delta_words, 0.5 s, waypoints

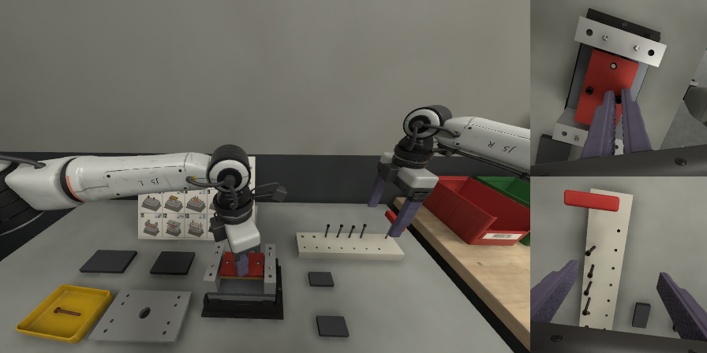R 327 348 364, 0 100 0, -3 0 -100, 102. L -55 390 243, 0 100 0, 41 0 -91, 9. Base. Camera 527, 0 51 86, 100 0 0

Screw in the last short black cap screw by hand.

R tipaway 0 L right 0 tipaway 0 open 15
